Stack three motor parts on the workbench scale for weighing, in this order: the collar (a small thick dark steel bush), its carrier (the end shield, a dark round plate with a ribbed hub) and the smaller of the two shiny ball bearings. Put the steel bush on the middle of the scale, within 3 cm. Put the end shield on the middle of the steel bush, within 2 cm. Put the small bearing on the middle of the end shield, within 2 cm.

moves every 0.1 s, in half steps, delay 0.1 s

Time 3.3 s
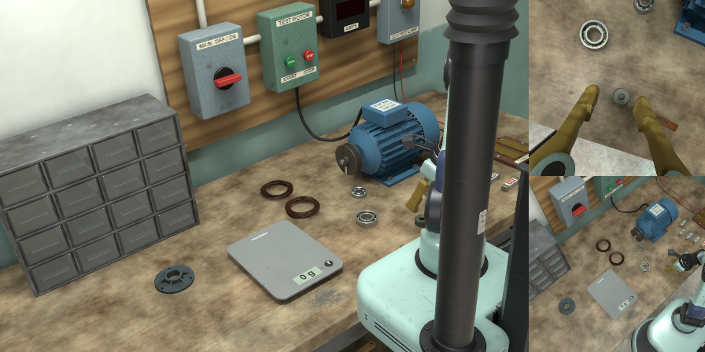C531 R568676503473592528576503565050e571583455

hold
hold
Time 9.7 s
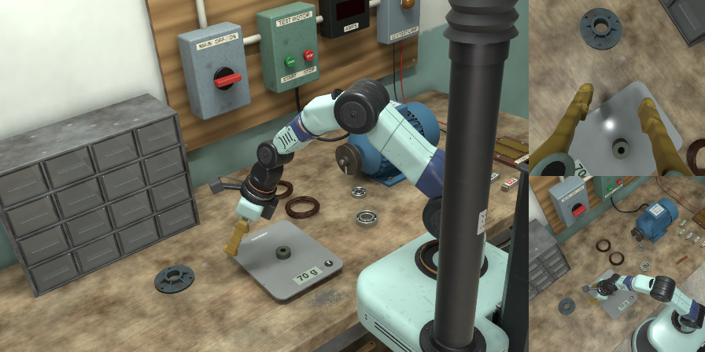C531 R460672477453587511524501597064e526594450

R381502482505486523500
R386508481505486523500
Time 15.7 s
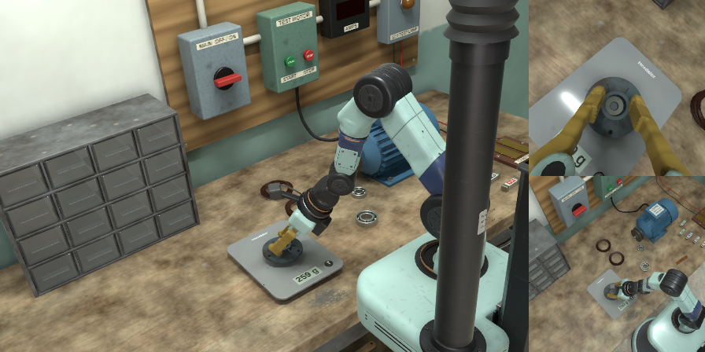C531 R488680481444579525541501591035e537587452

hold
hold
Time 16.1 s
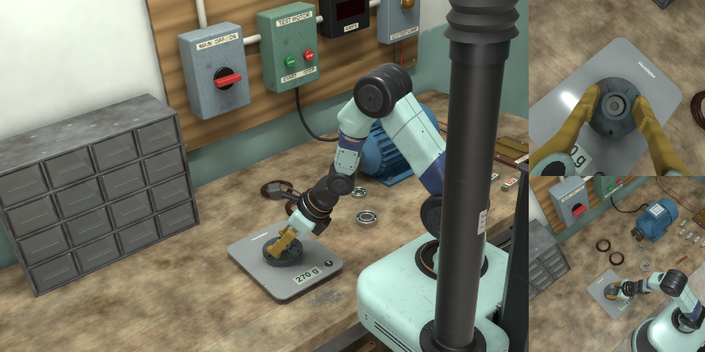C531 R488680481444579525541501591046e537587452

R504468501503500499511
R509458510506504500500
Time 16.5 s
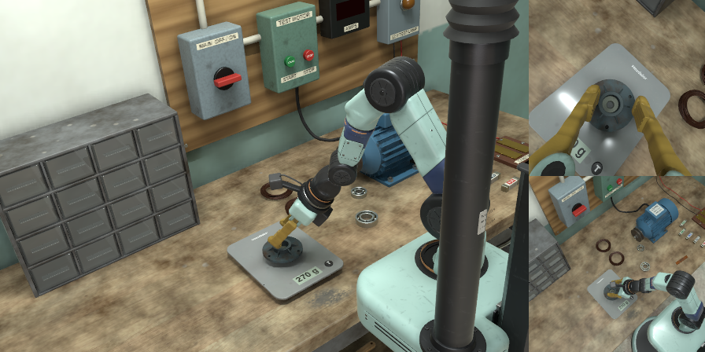C531 R489673482444578528543498590046e541584449

R550482558499532497500
R557494567495538496500
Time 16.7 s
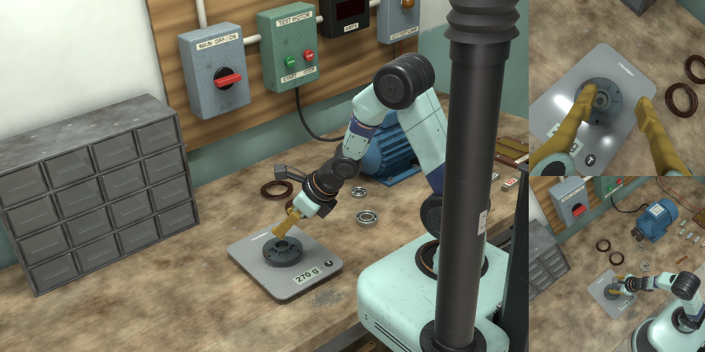C531 R493670487447578534551497586057e544582447

R559500567493540495500
R560502565491540495500
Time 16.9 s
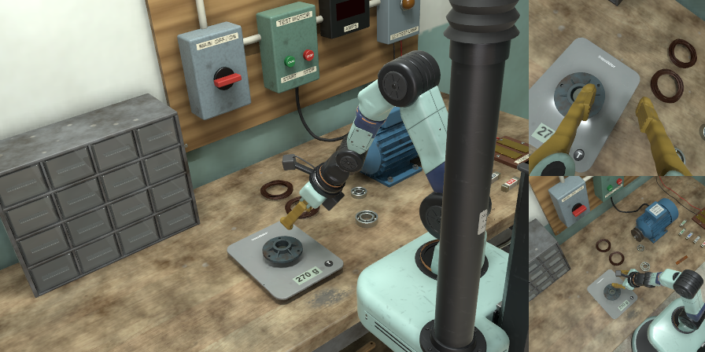C531 R499670493453579539562498579057e546581448

R560502565491542495500
R562502566493542495500
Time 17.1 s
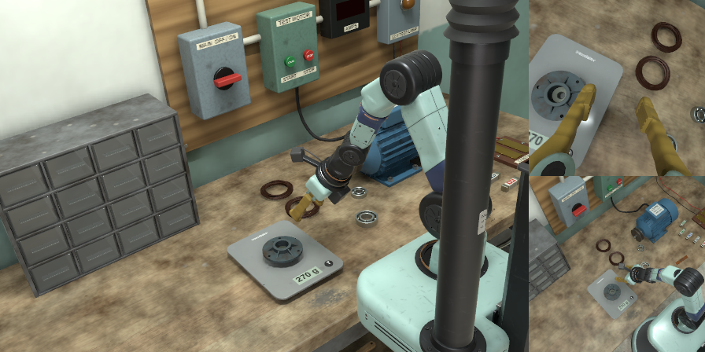C531 R505670500460581542572500569057e548582450

R561502568493542495500
R562502570494540494500
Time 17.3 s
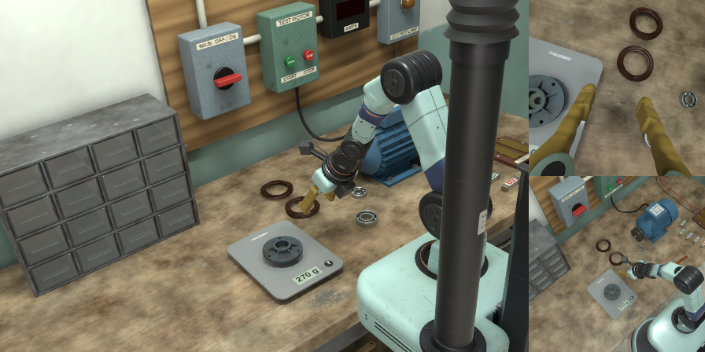C531 R513671508469583546584501555057e548583453

R562500570493540495500
R565502569493540495500
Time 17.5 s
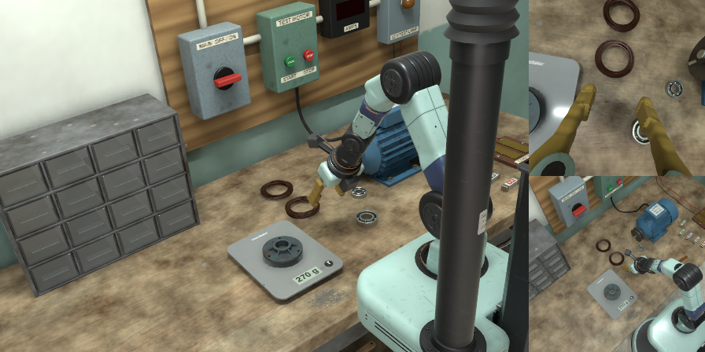C531 R517672513475585547589500546057e548584455

R565504569494542498500
R567508570494542498500
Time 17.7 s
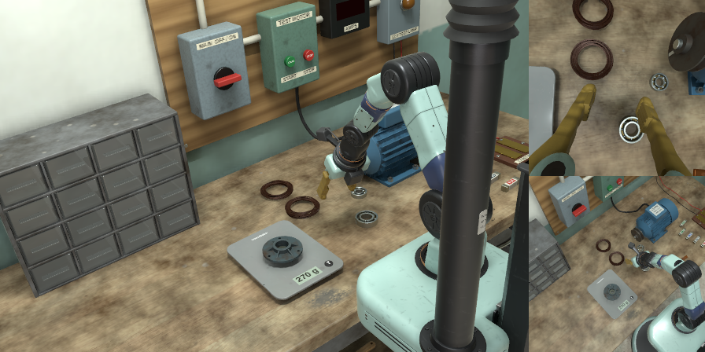C531 R525673521484587547596501529057e549586460

R565512569495540496500
R559520563497532497500
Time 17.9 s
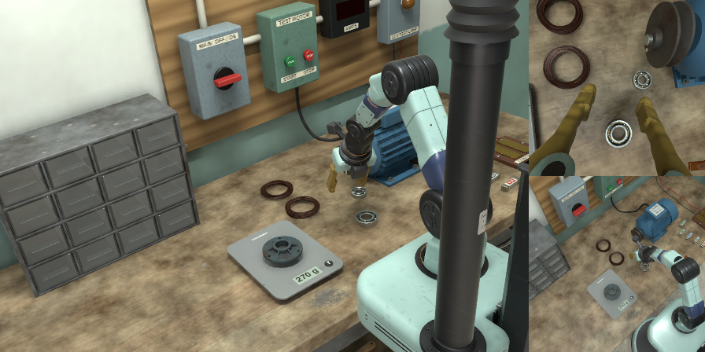C531 R532674528492588547599501516057e550589464

R547524553499524497500
R529518531501514498500
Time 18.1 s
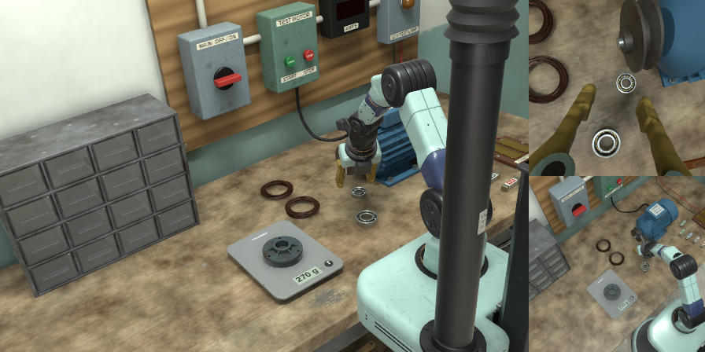C531 R537677533496589546600501507057e551592468

hold
hold
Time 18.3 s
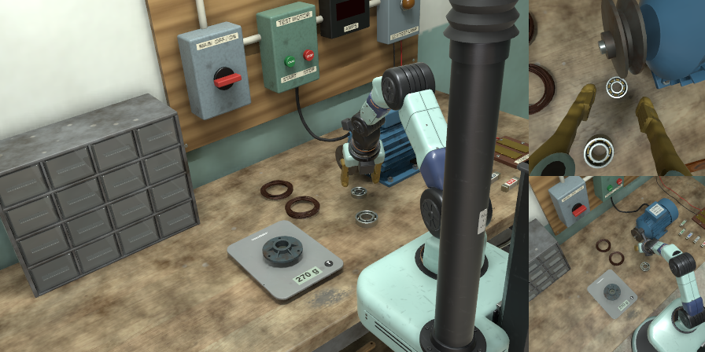C531 R538678535498588547600500504057e551593469

hold
R500500500500500500500
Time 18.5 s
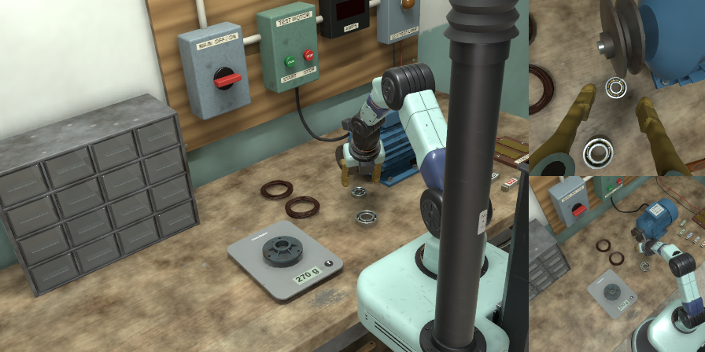C531 R538678535498588547600500504057e551593469

hold
hold
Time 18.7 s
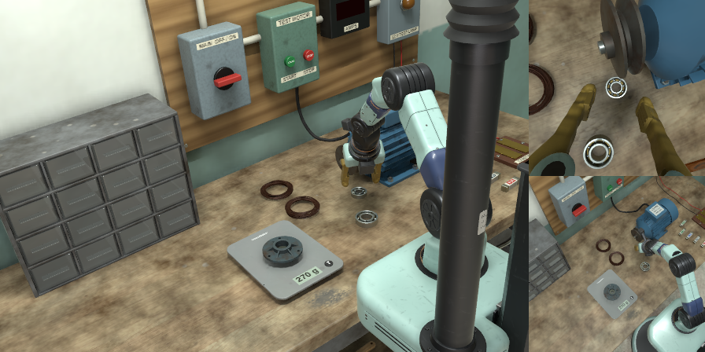C531 R538678535498588547600500504057e551593469

hold
R498530516
R499556534
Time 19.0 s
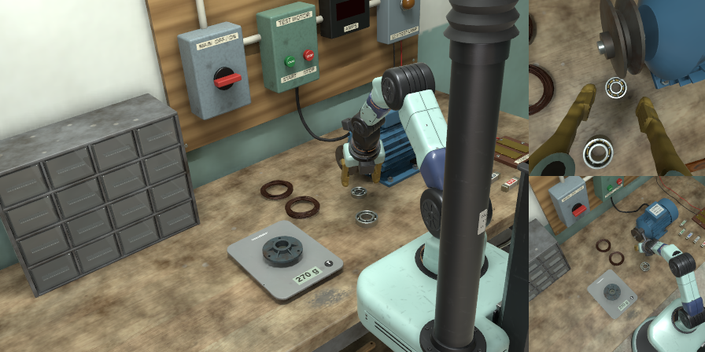C531 R538678535498588547600500504057e551593469

R498558535
R500542525
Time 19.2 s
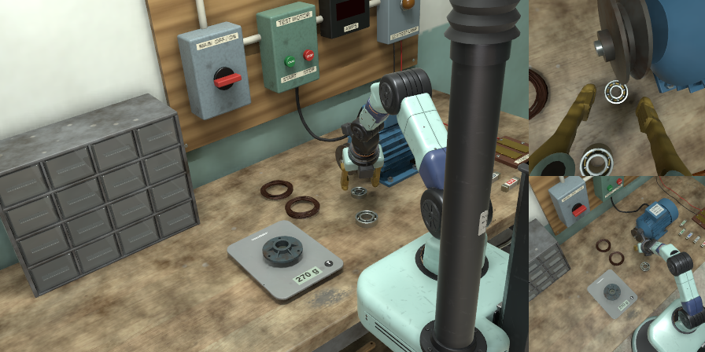C531 R538685539498588547600500504057e550601475

R500520513
hold
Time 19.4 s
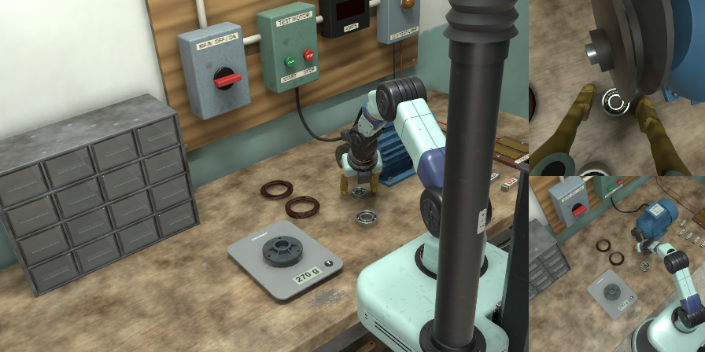C531 R538688541498589546600500504057e550602476

R500500500
R500500500500500500460
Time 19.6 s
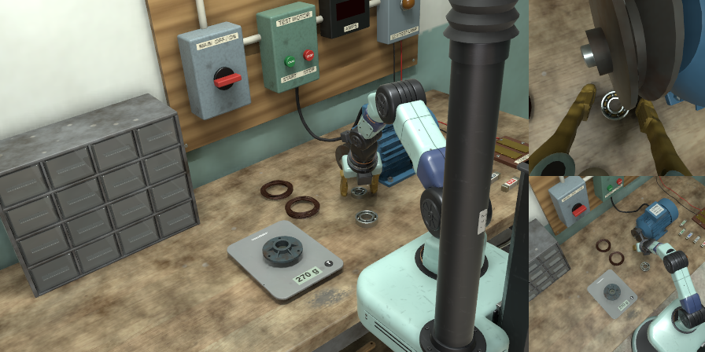C531 R538689541498588547600500504057e550603477

R500502500500500500460
R500500500500500500460
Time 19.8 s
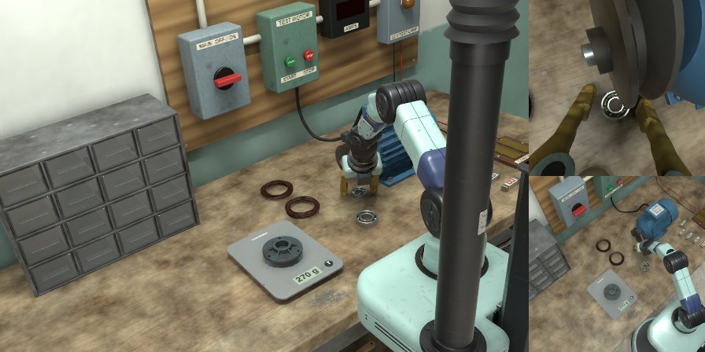C531 R538689541498588547600500504057e550603477

hold
R500500500500500500460
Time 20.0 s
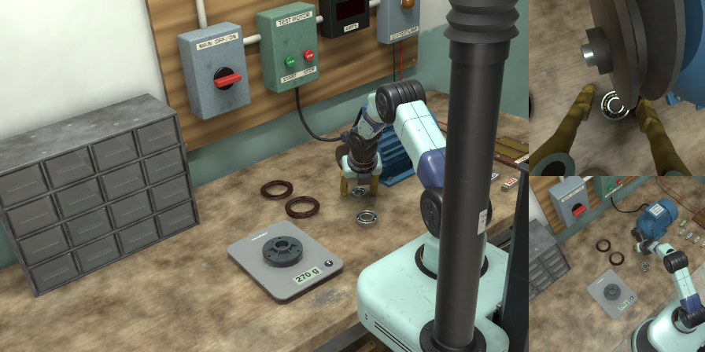C531 R538689541498588547600500504051e550603477

R500500500500500500490
R501496498500500500490
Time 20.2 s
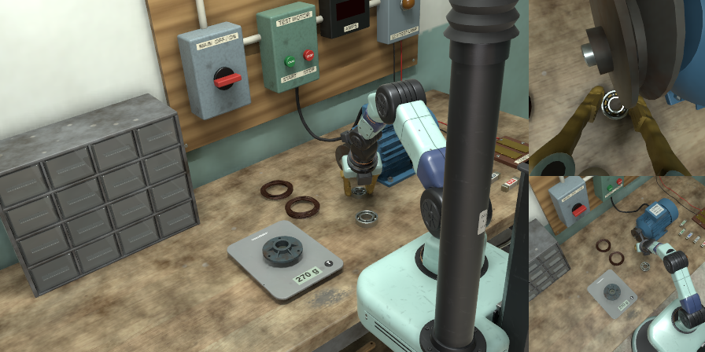C531 R538689541498588547600500504036e550603477

R500478487500500500490
R502458477
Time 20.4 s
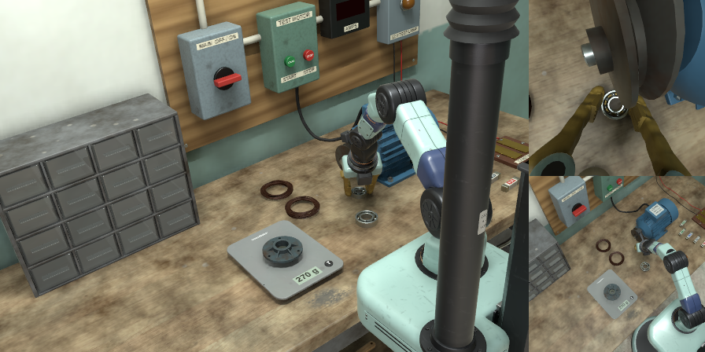C531 R538689541498588547600500504035e550603476

R502446471
R502448471
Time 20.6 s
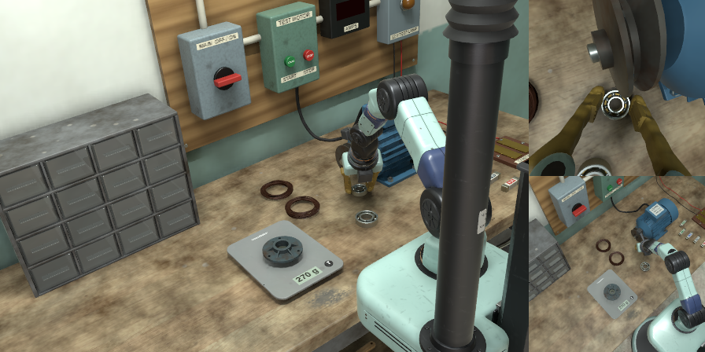C531 R538685539498588547600500504035e550599474

R500468481
hold
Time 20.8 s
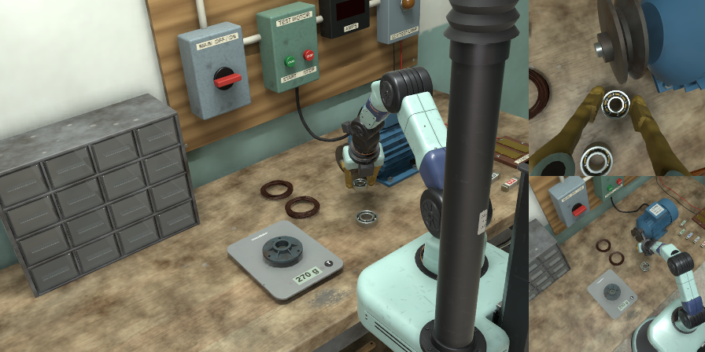C531 R538679536498588547600500504035e551595470

hold
hold
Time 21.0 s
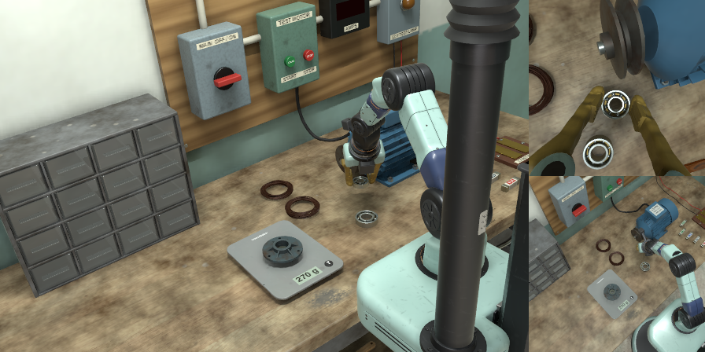C531 R538678535498588547600500504035e551594469

R500498500
R489490488500498500500
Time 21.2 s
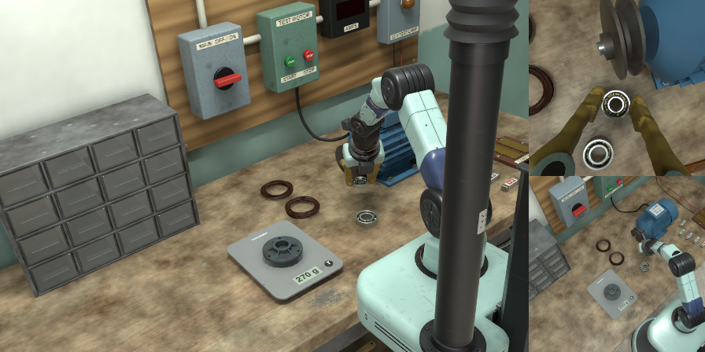C531 R538678535498588547600500504035e551594469

R471478469500494500500
R451466447500486500500
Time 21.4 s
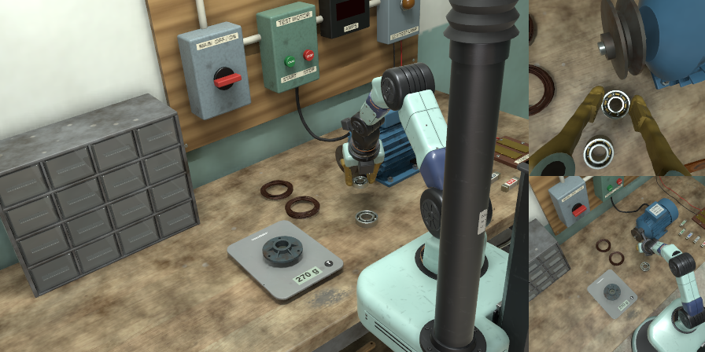C531 R538677534498588547600500505035e551593469

R434462428500476500500
R425464419499468502500
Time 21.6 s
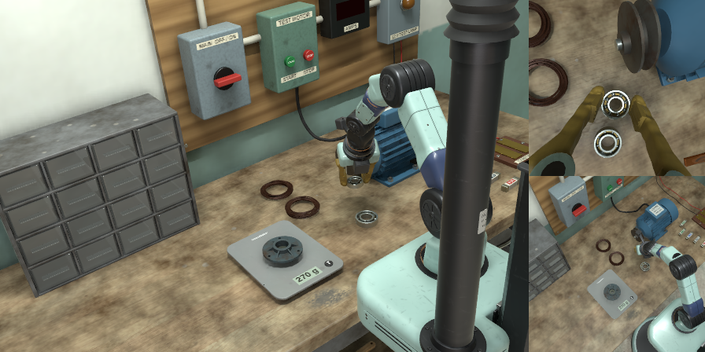C531 R531673528495588547599500511035e549587461

R420470413497466501500
R418478412497464501500
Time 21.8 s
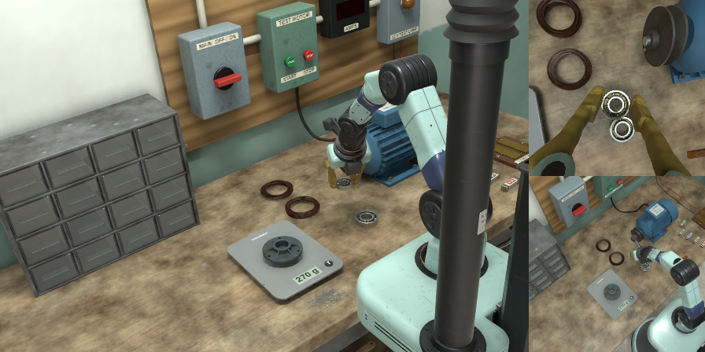C531 R525670521491588547598499520035e548586458

R417488411497464501500
R415496409497462501500
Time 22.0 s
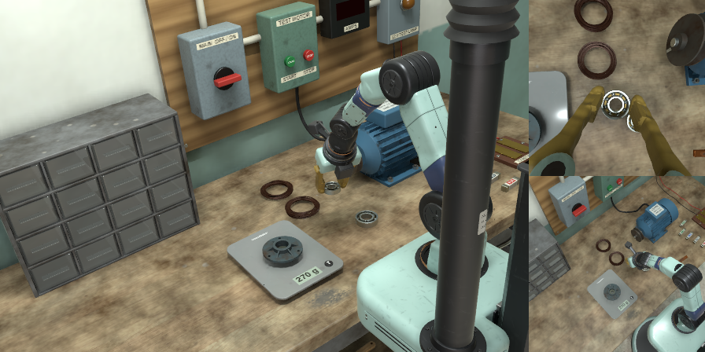C531 R517667512486588546595499531035e548583453

R416502407497462501500
R417510410497464501500
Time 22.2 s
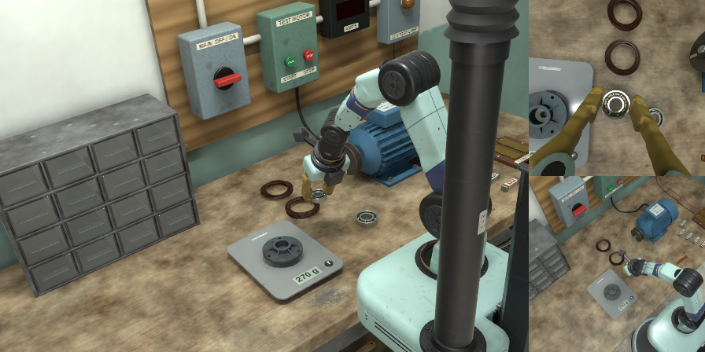C531 R509666503480588543590499543035e546582449

R419520410497466501500
R430532421497472501500
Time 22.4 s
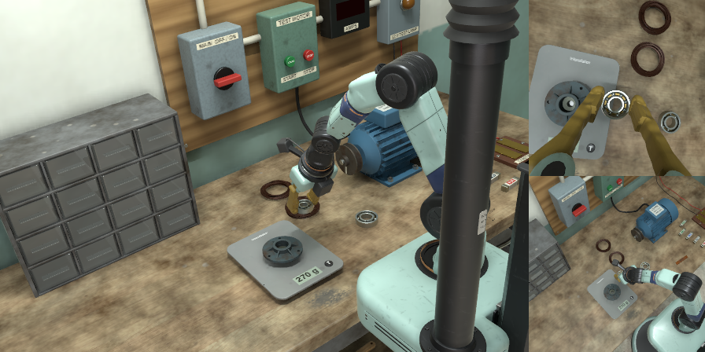C531 R500666494475588541584499554035e545581446

R449544440497482501500
R470546464
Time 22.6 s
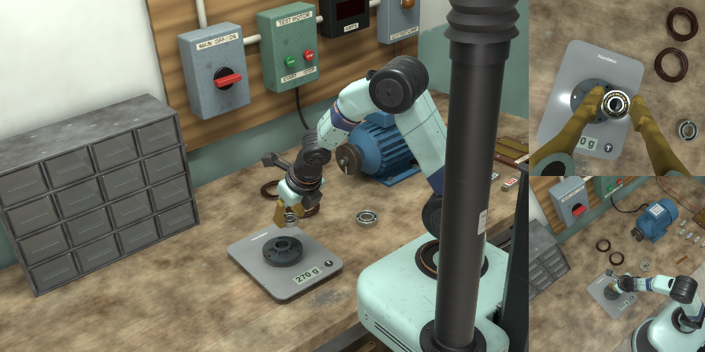C531 R492669486471588538578499562035e541582444

R488538485
R498524495
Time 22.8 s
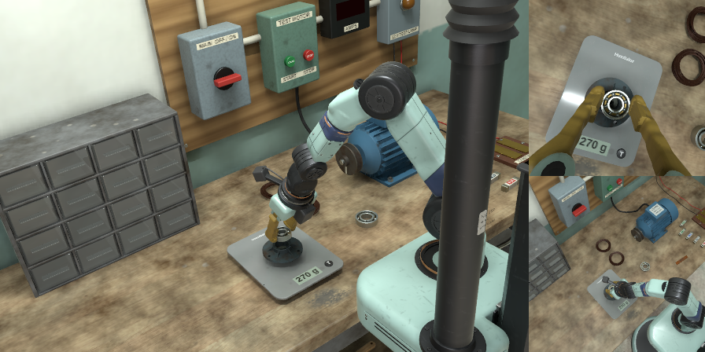C531 R489674482470588536576499565035e537584444

R503510499
hold
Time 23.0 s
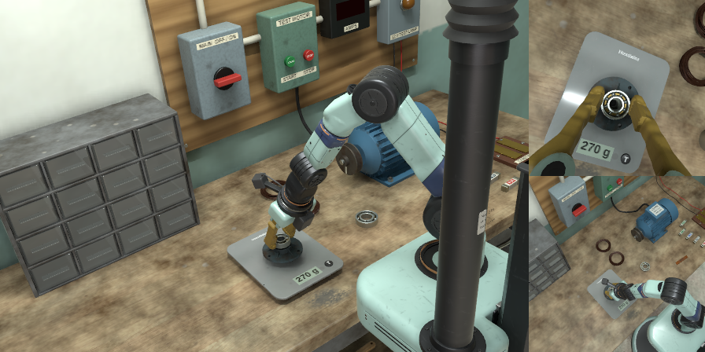C531 R488677482470588536576500565035e535586445

hold
hold
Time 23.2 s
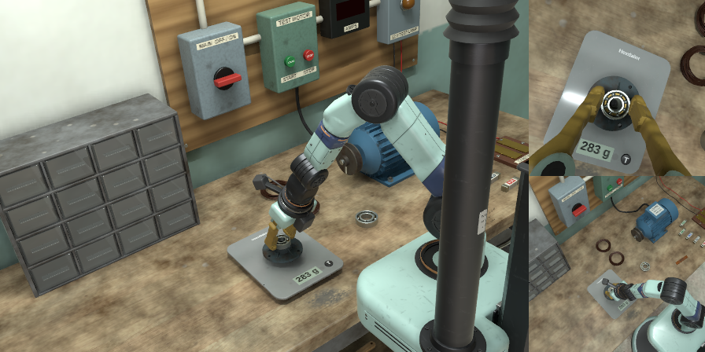C531 R488677482470588536576500565035e535586445

R500500500500500500534
hold
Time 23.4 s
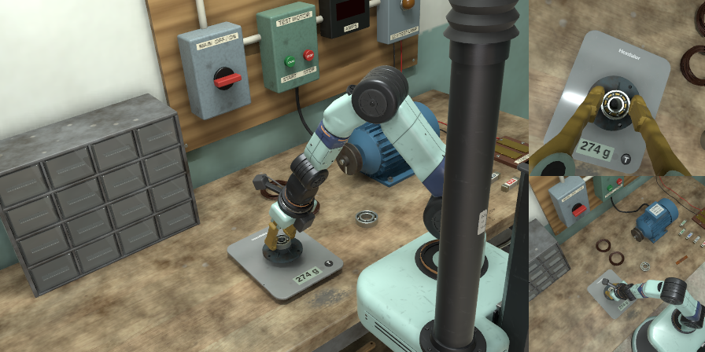C531 R488677481470588536576500565035e535586445

hold
hold
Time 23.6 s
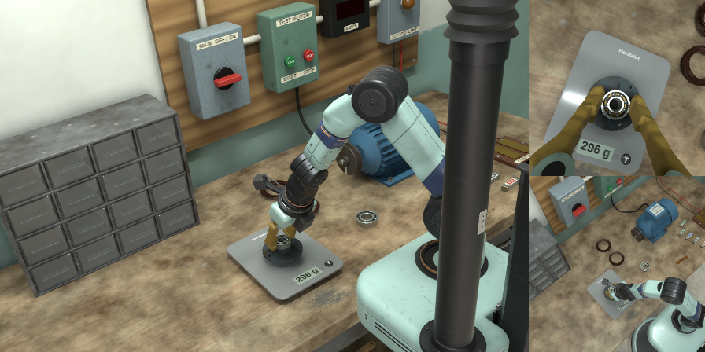C531 R488677482470588536576500565035e535586445

hold
hold
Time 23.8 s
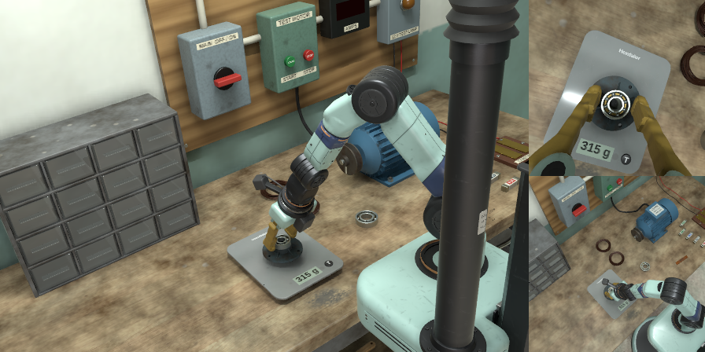C531 R488677481470588536576500565055e535586445

R499496502
R500478500
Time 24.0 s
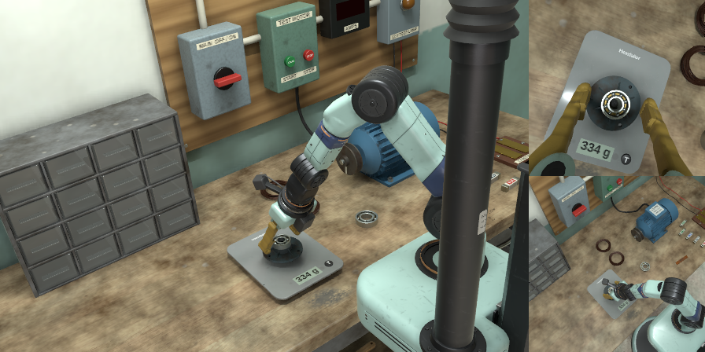C531 R488677481470588536576500565070e535586445

R503456499
R513434488
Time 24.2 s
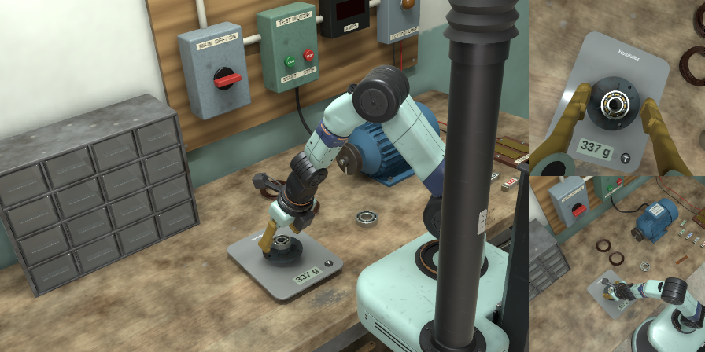C531 R488674482470588536576500565070e538584444

R524418473500500500530
R537416456
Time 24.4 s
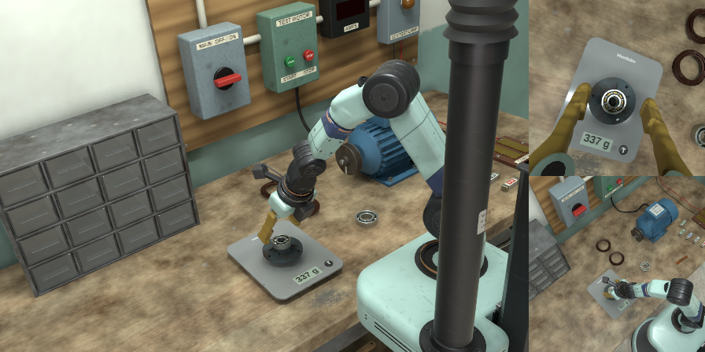C531 R489669481469588536576500565070e541582442

R544422448
R542438451
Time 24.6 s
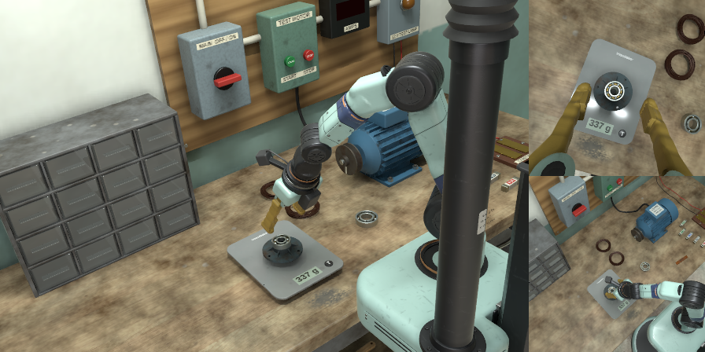C531 R493659476469588536576500565070e549578437

R534456463
R520478479
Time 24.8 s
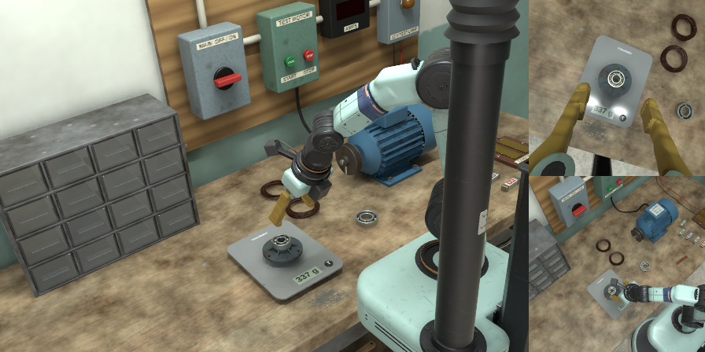C531 R497652471469588536576500565079e558577433

hold
hold
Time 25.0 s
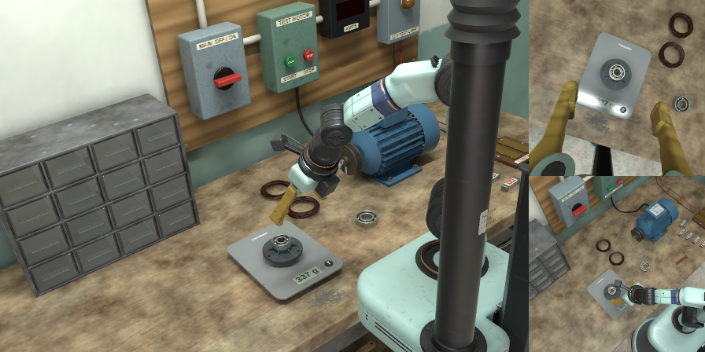C531 R500649468469588536576500565100e562576431

hold
hold
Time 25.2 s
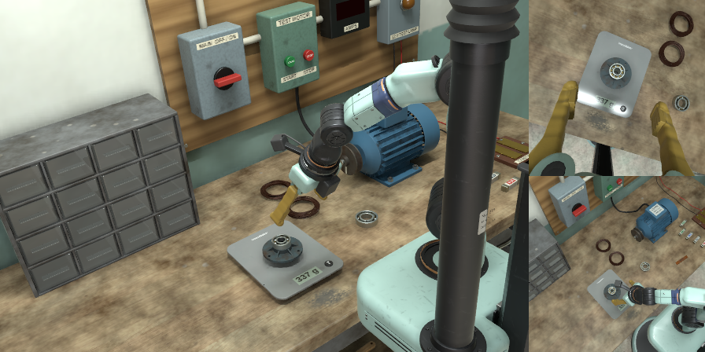C531 R500650468469588536576500565100e562576431

hold
hold
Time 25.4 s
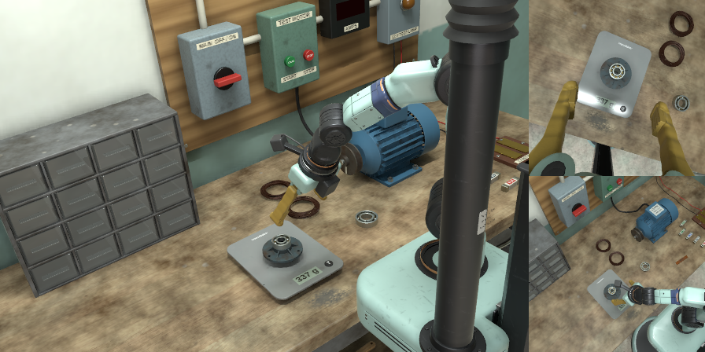C531 R500650468470588536576500565100e561576431

hold
hold
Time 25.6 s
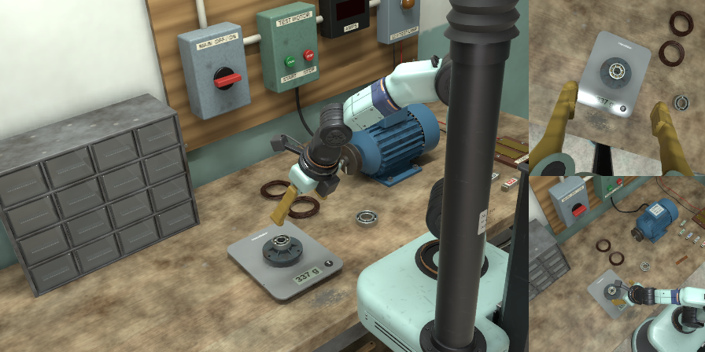C531 R500650468470588536576500565100e561576431

hold
hold
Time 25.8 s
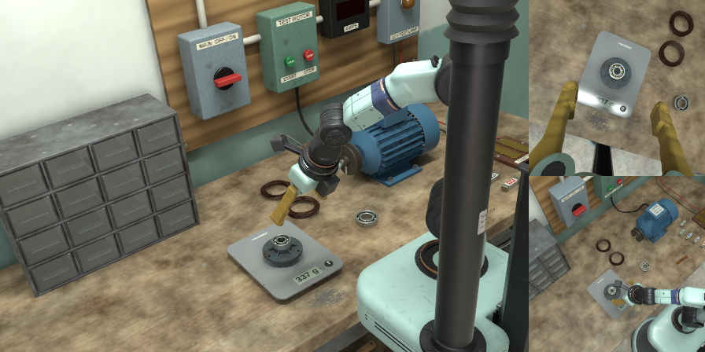C531 R500650468470588536576500565100e561576431

hold
hold
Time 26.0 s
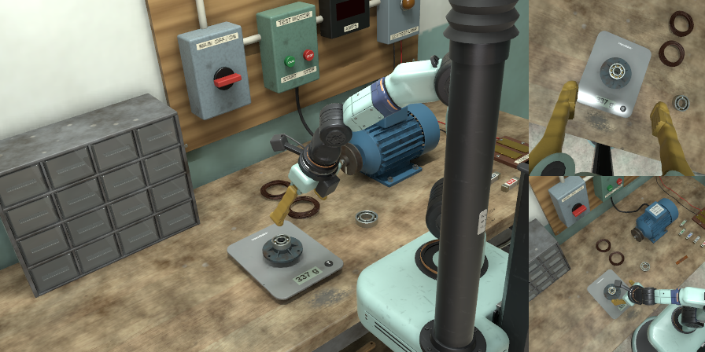C531 R500650468470588536576500565100e561576431

done
